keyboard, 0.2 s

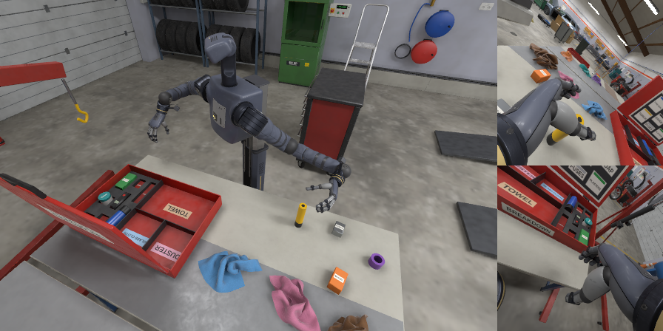R -508 799 1133, 0 100 0, -53 0 -85, 79, tips 15 -1 124, 21 94 126, 4 94 125, -13 95 122, -27 93 108. L 291 784 659, -96 18 -22, -22 0 97, 90, tips 15 6 124, 21 -99 126, 4 -99 125, -13 -99 122, -28 -99 105. Base. Camera 982, 1 67 74, 100 -1 0

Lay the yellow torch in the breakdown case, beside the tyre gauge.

L> a6 f31 s1 j1 x1
